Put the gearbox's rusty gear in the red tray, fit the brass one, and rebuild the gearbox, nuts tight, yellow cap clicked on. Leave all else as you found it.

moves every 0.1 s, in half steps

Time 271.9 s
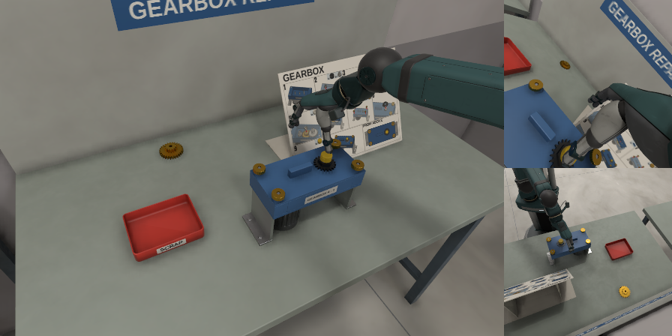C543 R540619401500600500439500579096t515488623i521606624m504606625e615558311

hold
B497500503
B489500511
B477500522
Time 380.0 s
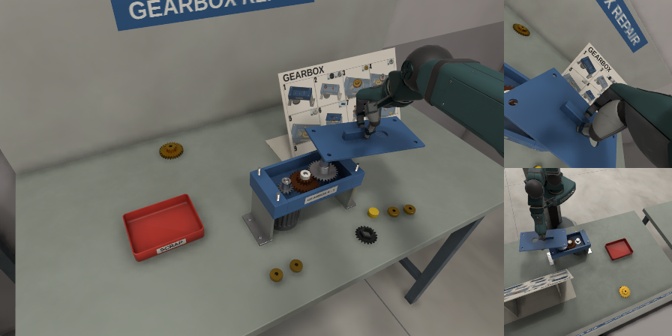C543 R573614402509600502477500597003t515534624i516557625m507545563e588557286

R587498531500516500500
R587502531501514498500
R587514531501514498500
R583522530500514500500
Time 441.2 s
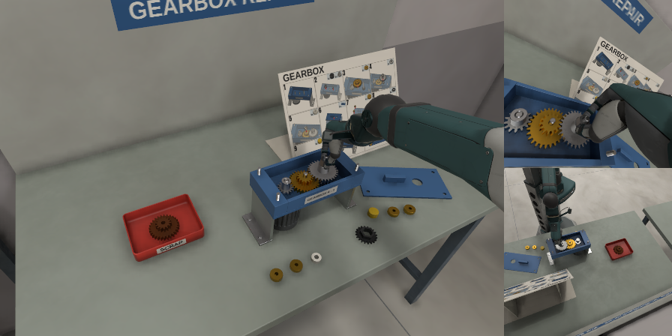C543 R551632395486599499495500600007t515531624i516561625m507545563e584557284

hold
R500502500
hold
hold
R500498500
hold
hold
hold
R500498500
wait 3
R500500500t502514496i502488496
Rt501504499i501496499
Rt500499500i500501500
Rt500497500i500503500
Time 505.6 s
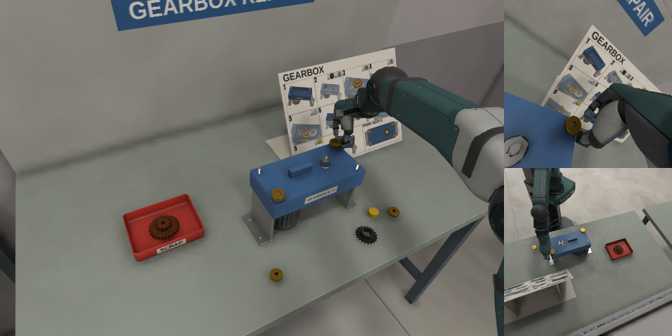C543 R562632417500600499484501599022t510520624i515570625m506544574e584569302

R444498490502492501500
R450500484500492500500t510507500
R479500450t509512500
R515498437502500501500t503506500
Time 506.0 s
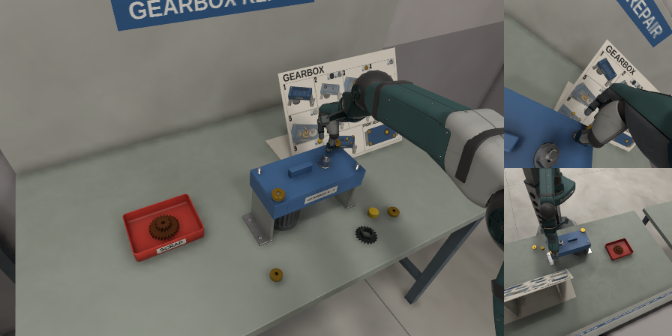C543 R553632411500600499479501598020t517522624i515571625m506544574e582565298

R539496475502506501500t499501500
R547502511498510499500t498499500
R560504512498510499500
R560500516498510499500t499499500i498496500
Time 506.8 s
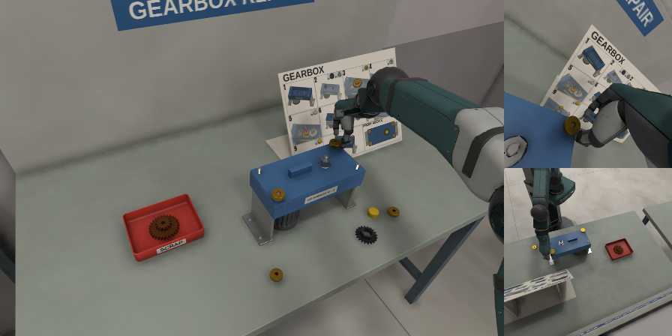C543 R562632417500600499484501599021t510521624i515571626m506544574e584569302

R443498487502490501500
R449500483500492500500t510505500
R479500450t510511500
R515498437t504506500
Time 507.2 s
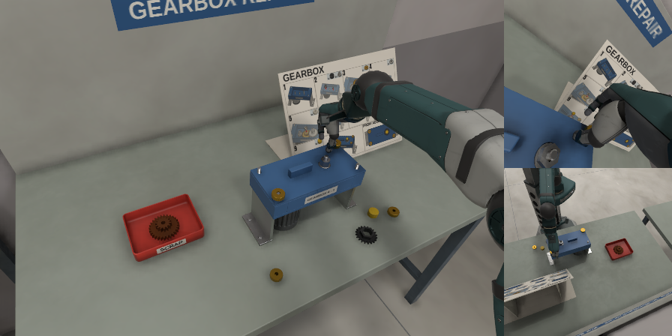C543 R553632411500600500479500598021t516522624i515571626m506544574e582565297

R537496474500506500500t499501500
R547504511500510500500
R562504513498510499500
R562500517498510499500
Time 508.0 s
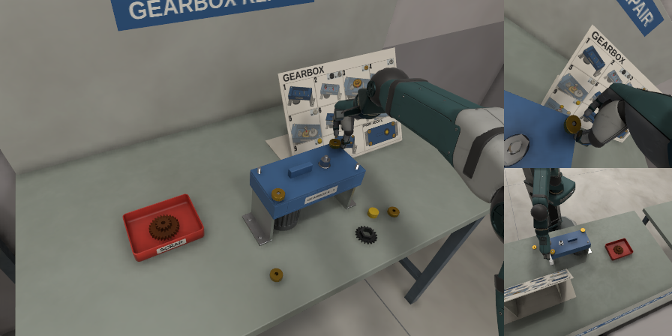C543 R562632417500600499484501599021t511521624i515571625m506544574e584568302

R444498490502490501500i500501500
R450500484500492500500t509505500
R481500451t509511500
R514498441t503506499
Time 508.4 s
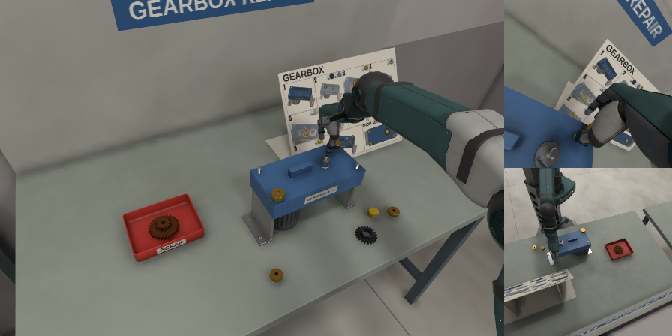C543 R553633411500600500479500598021t516522625i515572625m506544574e582565298

R536496476500506500500t500501500
R548502509500510500500t498499500
R561502510500510500500i499499500
R559500516498510499500i499494499
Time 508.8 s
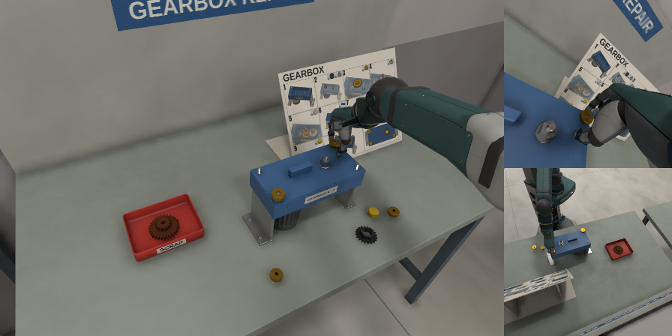C543 R559632408500600501483499598023t516523624i516579626m506544574e585563294

R524500551i499489499
R487502562500500500500
R464504524500494500500i500499500
R453496487502492501500i500501500
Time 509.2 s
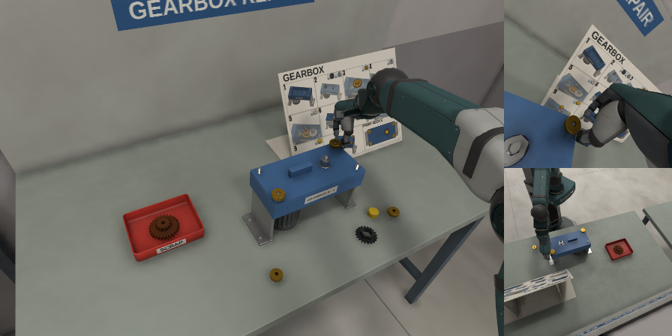C543 R562633417500600499484501599020t510521624i515570625m506544574e584568302

R442498489502490501500
R449500483500492500500t511504500i500501500
R479500450500496500500t513511500
R516498440t505506499
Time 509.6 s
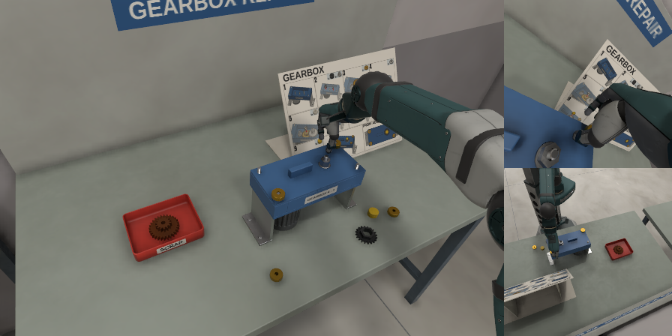C543 R553633411500600500479500598021t516522624i515571625m506544574e582565297

R540496476500506500500t499501500
R549502512497510501500
R562504513498512499500
R567502521500510500500
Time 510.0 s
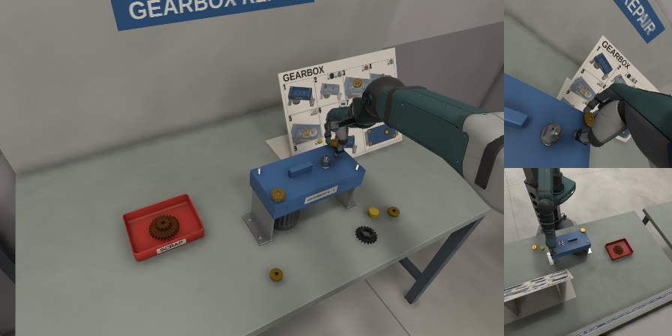C543 R559632408500600500483500598024t516523624i519579626m506544574e584563294

R546502556
R496500561i499494499
R462504523500496500500i500498500
R451498488500492500500
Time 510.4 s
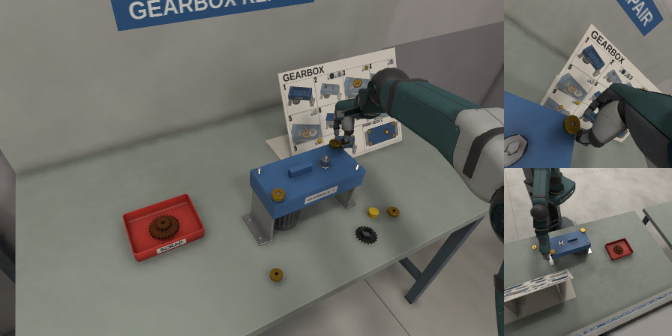C543 R562633417500600500485500599021t511521624i515571625m506544574e584568302

R441496486500490500500
R447500491500492500500t511502501
R477502477t515510500
R514502471502502501500t507505499i500503500
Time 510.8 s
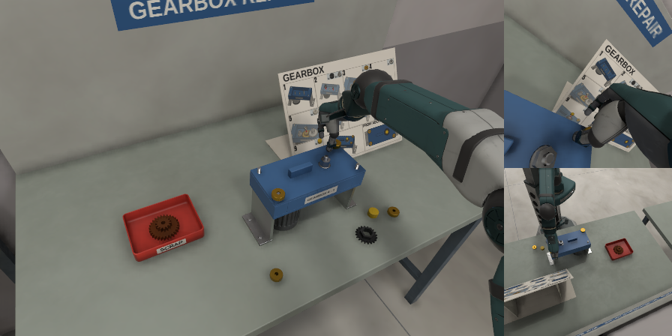C543 R553633413500600499479501598022t516521625i515571625m506544574e581567300

R535496484502506501500t500499500
R533500499500506500500t497497500
R520502504
hold
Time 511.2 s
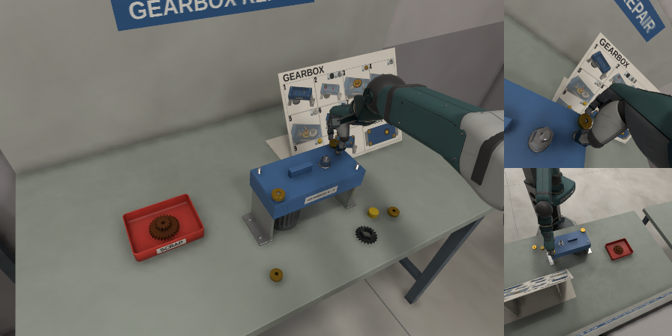C543 R559632411500600500482500598024t516520624i515574625m506544574e583565297

hold
hold
R500484500
R503470499
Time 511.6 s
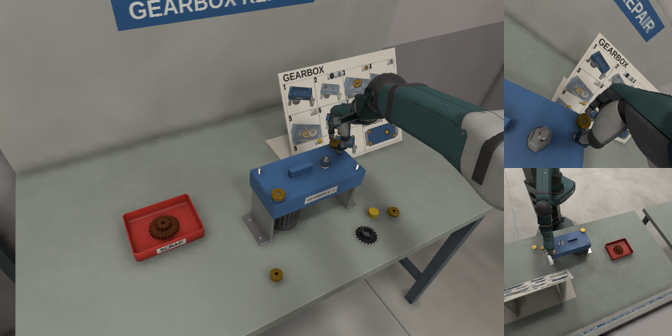C543 R559631411500600500482500598024t515519624i515574625m506544574e584565297

R514474493500502500500
R533486483500506500500
R561502469500510500500
R582516458500514500500
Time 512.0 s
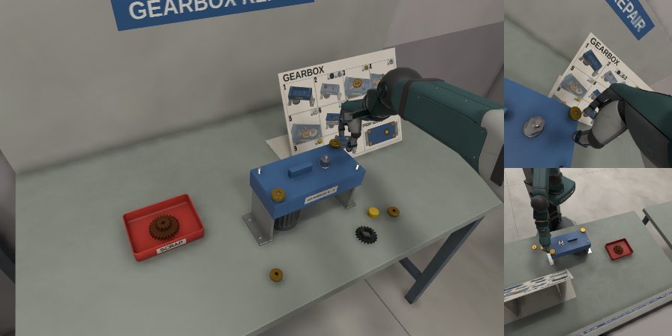C543 R566628408500600501486499599024t515519624i515574625m506544574e586562293

R592526451498516499500
R594530450498516499500
R592538449498516499500
R589548452500516500500
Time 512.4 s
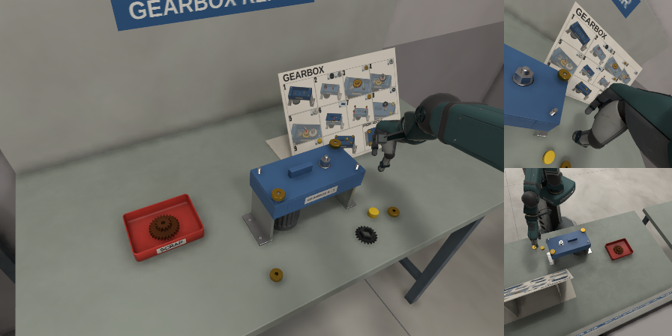C543 R586635397500600500498500600024t515519624i515574625m506544574e592556283

R580566459500516500500
R569582468498512499500
R552594478498508499500
R534596486500506500500
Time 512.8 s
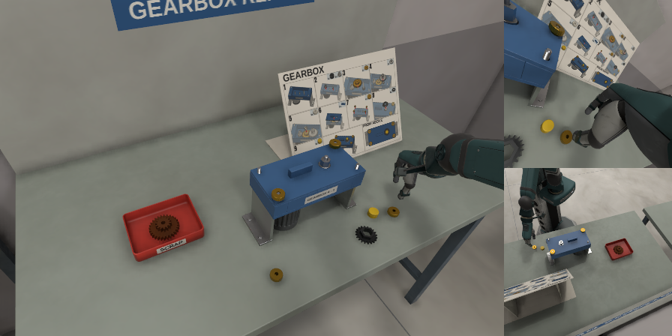C543 R600652390500600500508500600025t515519624i515574625m506544574e595557284

R518580492500504500500
R510558498
R504532500
hold
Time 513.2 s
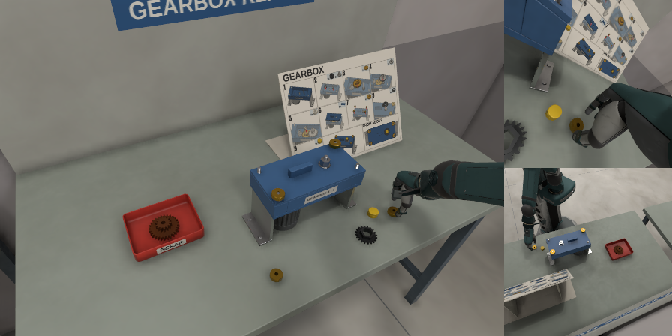C543 R602665389500600500510500600025t515519624i515574625m506544574e596560289

hold
hold
R500508500
R500518500
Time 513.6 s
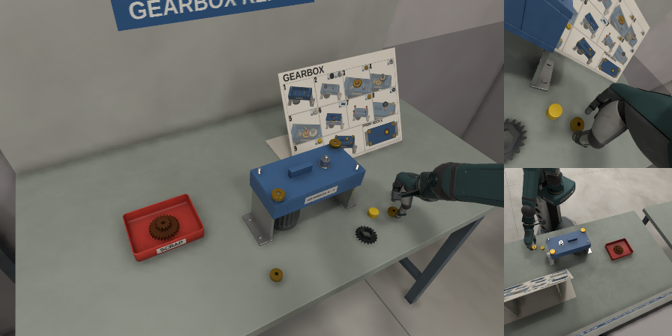C543 R602666389500600500510500600025t515519624i515574625m506544574e596560290

R498524499
R498522499
R501514498
R500508500
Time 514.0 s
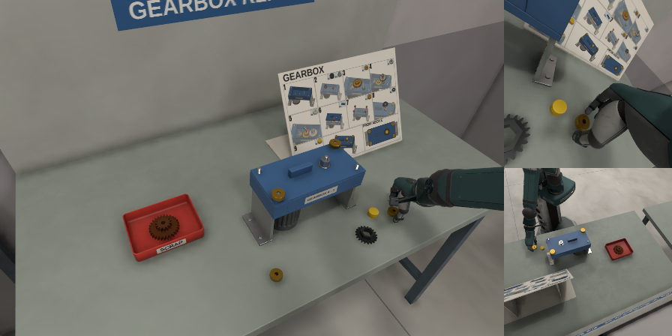C543 R602670389500600500510500600025t515519624i515574625m506544574e596561292

hold
hold
Rt500505500i500495500
hold
Rt500505500i500495500
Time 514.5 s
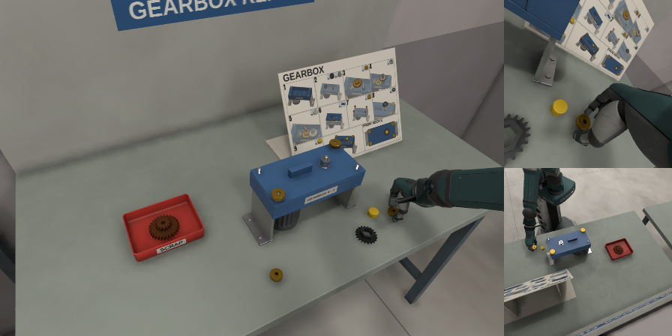C543 R602670389500600500510500600019t515523624i515571625m506544574e596561292

Rt500504500i500495500
Rt500504500i500495500
Rt500504500i500495500
Rt500502499i500497499
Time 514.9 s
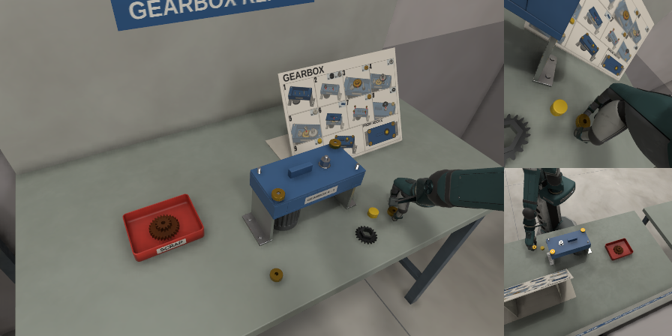C543 R602670389500600500510500600015t515526625i515567626m506544574e596561292

Rt500505499i501493498m500500498
Rt500507498i501492497m500500497
Rt500508498i501492498m500500497
Rt501509498m500500497
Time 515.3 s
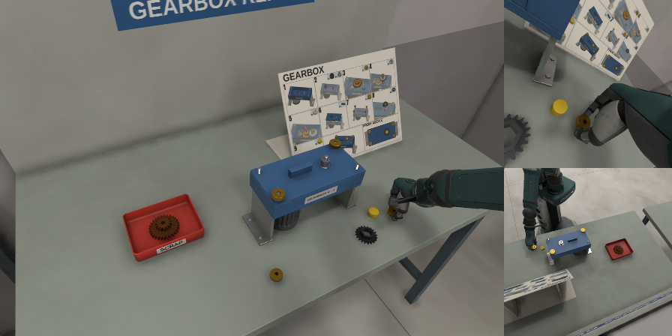C543 R602670389500600500510500600014t515526624i515565625m507544571e596561292

Ri501493499m500500497
Rm500500497
R501498498
R500488500t501508499m500500497
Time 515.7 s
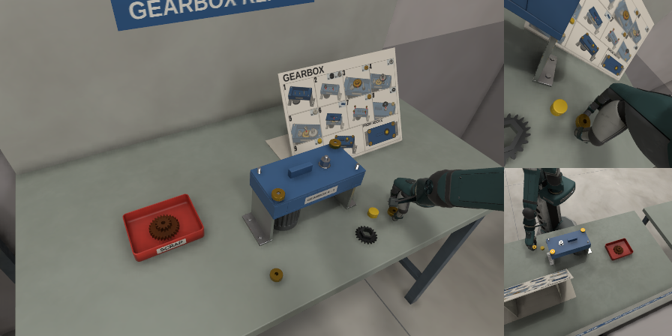C543 R602670389500600500510500600014t515526624i515566626m507544568e596561292

R500472500
R497448501m500500497
R496426500500498500500
R489410500m500501498
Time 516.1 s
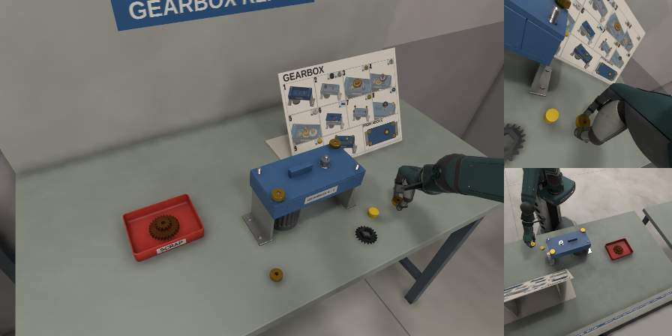C543 R601660389500600500509500600014t515526624i515566626m507544564e596558287

R482404501500496500500
R472402506500494500500
R458408507500492500500
R443418507500488500500
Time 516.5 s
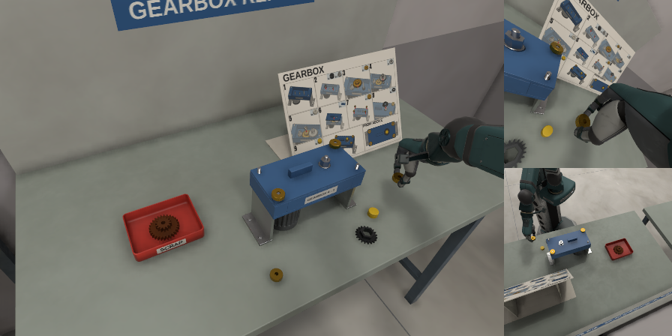C543 R596639389500600500505500600014t515526624i515566626m507545563e594554278

R430428508500486500500
R416444511498484499500
R408458512500482500500
R416472511500484500500
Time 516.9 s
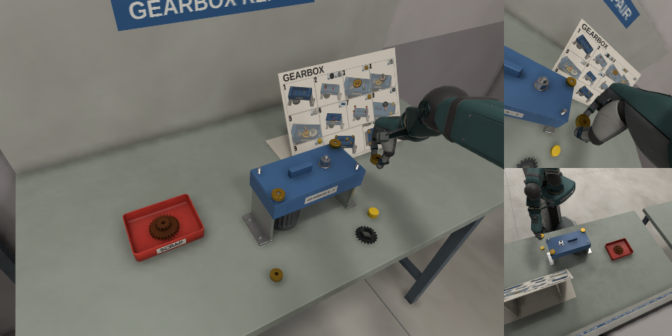C543 R579627392500600500493500600014t515526624i515566626m507545563e590554277

R432484508499488502500
R457502504
R480514502500496500500
R492512499
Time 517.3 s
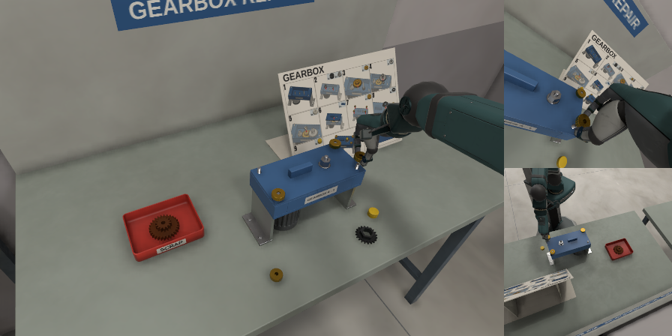C543 R570626393500600500487500599014t515526624i515566626m507545563e588555279

hold
hold
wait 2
R501500498
R502502496
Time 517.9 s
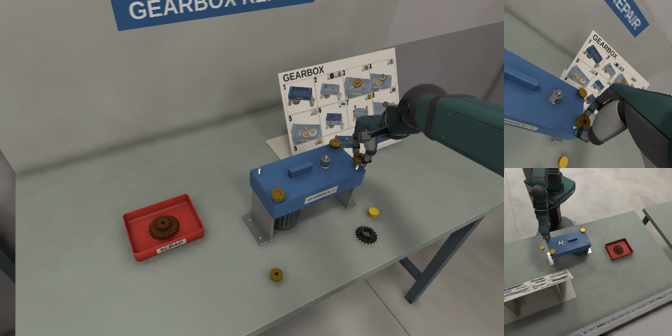C543 R569627392500600500486500599014t515526624i515566626m507545563e588555279

R501504498
R500504500
R499504502
hold
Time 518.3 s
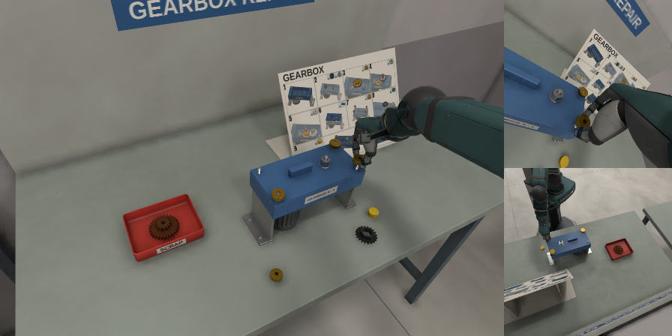C543 R569628392500600500486500599014t515526624i515566626m507545563e588555279

R500502500
R501502498
hold
R503500499
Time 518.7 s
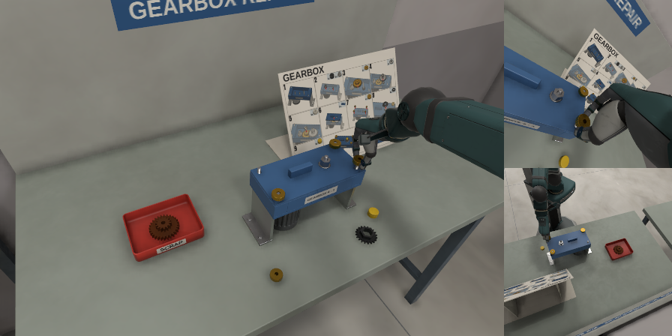C543 R569628392500600500486500599014t515526624i515566626m507545563e588555279

R502502501
R500504500
R498508499
R498510499
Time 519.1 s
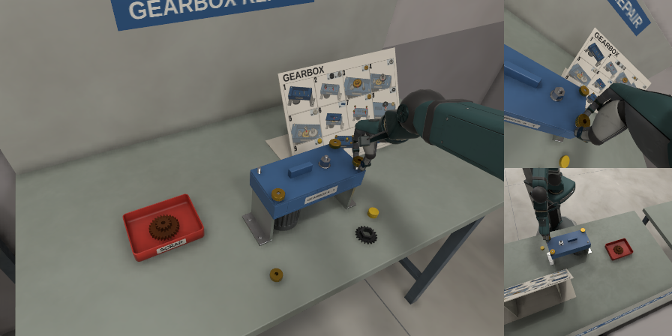C543 R569629392500600500486500599014t515526624i515566626m507545563e588555279

R500510500
hold
hold
hold
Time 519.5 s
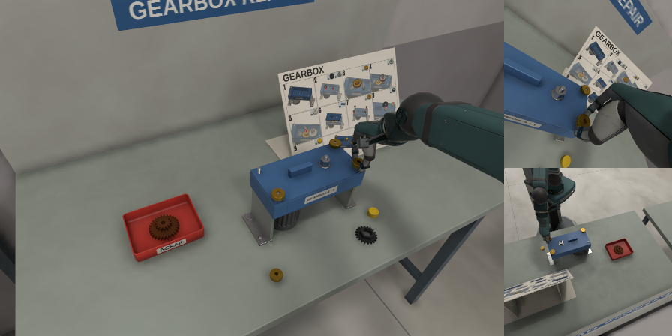C543 R569631392500600500486500599014t515526624i515566626m507545563e588555280

Rt500504499i500496499
Rt500501500i500499500
Rt500498500i500502500
Rt500496500i500504500
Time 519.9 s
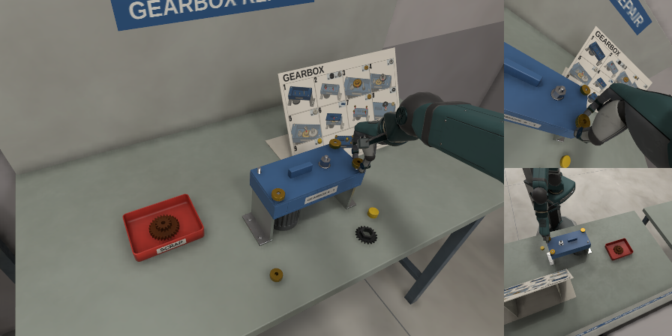C543 R569631392500600500486500599016t515525625i515567626m507545563e588555280

Rt500496500i500504500
Ri500503500m500500501
Rt500499500m500499505
Rm500498507
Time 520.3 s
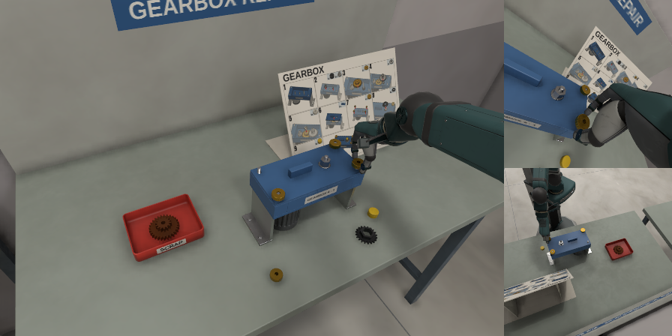C543 R569630392500600500486500599021t515522625i515571626m507544565e588555280

R492502499m500499507
R477504497500496500500m500500505
R471506486500494500500m500501504
R479504467
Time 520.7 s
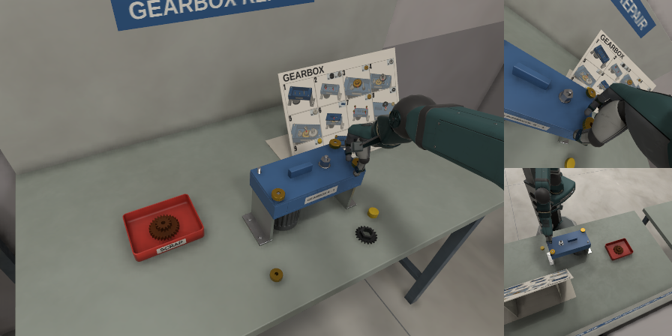C543 R566631391500600500484500599021t515522625i515572626m507543573e587555279

R499500467
R526498494500504500500
R547500513500510500500
R560500507500512500500i498497499
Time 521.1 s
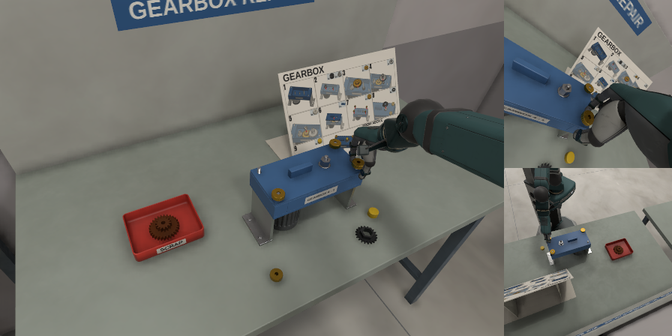C543 R570631389500600500487500599025t515522625i516579626m507544574e588554276

R553500513500510500500i498492499
R521498550i500490499
R489500563498500499500i500497500
R468502526500494500500i500500499
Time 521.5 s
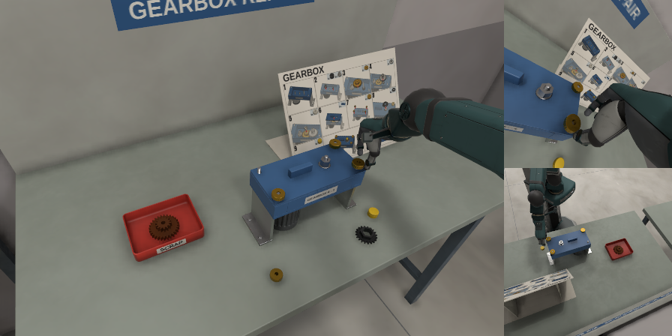C543 R573632397500600499490501599022t513520625i515570625m507544574e589557283

R454498490502490501500t500501500i500501500
R443498492502490501500t505503500
R453500487500492500500t509507500
R479500452t508512499
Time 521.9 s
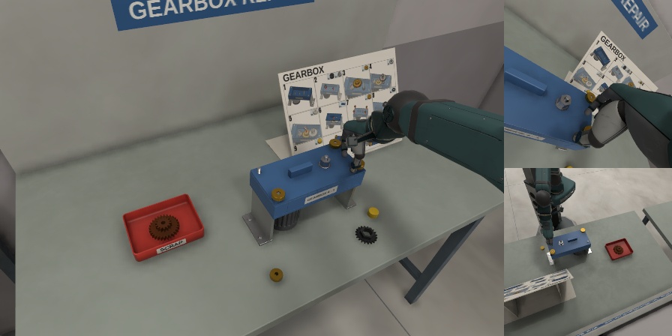C543 R564632394500600500483500599022t515521625i515571625m507544574e587556283

R513498438t503506499
R535498473500506500500t500501500
R547502506500510500500t498498500
R560502507500512500500
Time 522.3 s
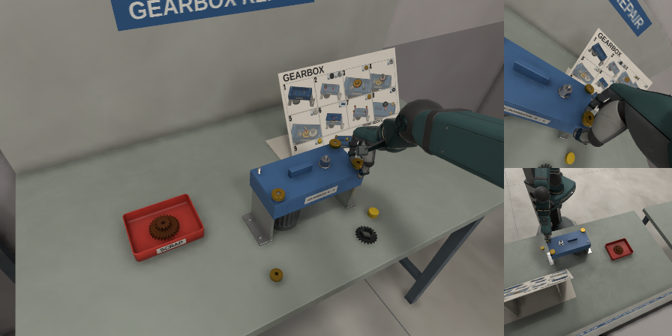C543 R568631389500600501486499599022t516523624i517577626m507544574e588554276

R557500513498510499500
R527500550498506499500i499490499
R491504563500500500500i500496499
R468504526500494500500i500499500
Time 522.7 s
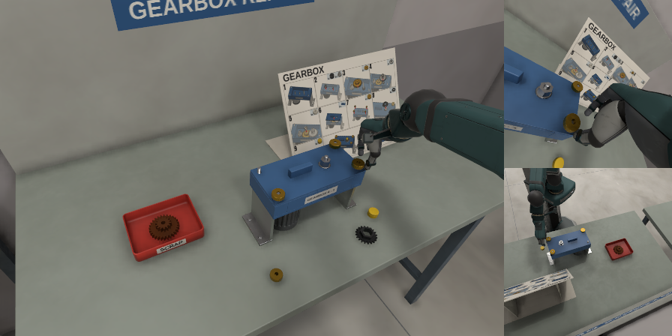C543 R573632397500600499490501599021t513521624i515570625m507544574e589556283

R453498489500490500500i500501500
R443498492502490501500
R451498488502492501500t509505500
R478500454t509511500
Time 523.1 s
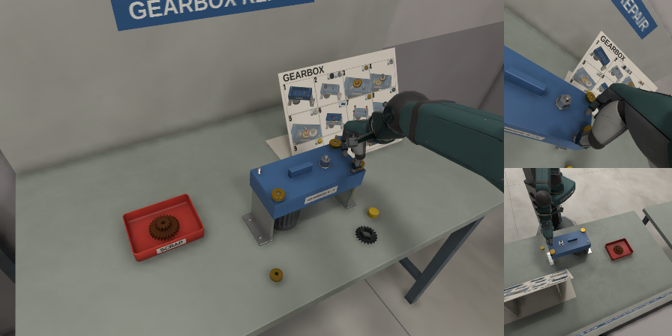C543 R564632394500600500483500599023t515520624i515571625m507544574e587556283

R512500440t504507500
R535498473500506500500t499501500
R546500508498510499500
R560502507498512499500
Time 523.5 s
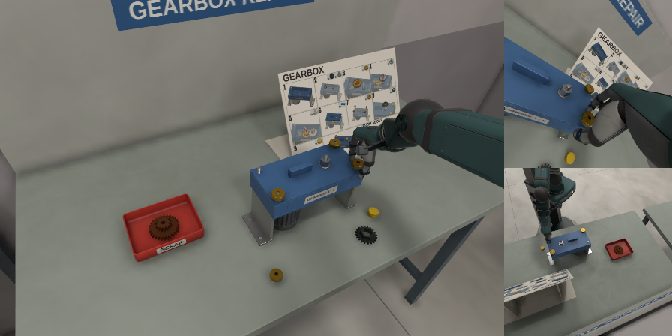C543 R570632389500600500487500599023t516523624i515578626m507544574e588554276

R556500512500510500500i499493499
R525498549500506500500i500491499
R489502563498500499500i500497500
R466504525498494499500i500500501
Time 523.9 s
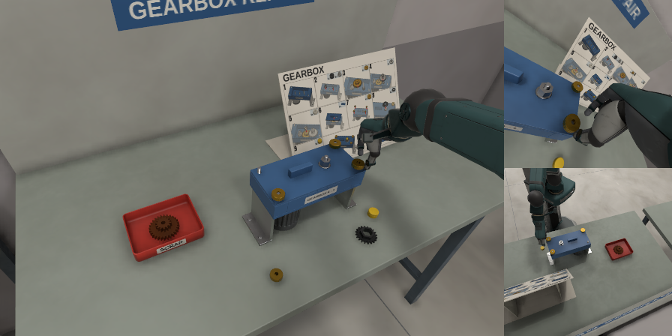C543 R573632398500600499490501599021t513521624i515570625m507544574e589557283

R453496489502490501500i500501500
R443498492502490501500
R452500486502492501500t510506500
R477500451t509511500
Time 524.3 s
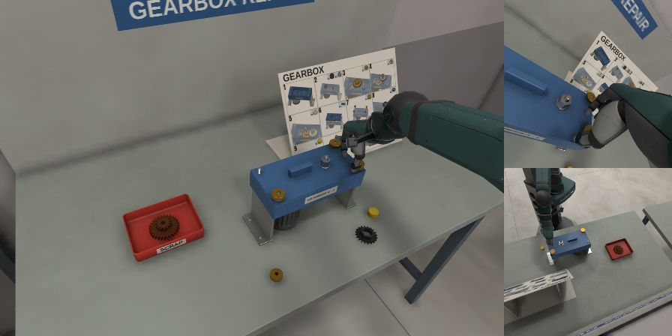C543 R563632394500600500483500599022t515520624i515571625m507544574e587556282

R511498437500500500500
R535498473500506500500t499501500
R548504509498510499500t498499500
R562504508498512499500
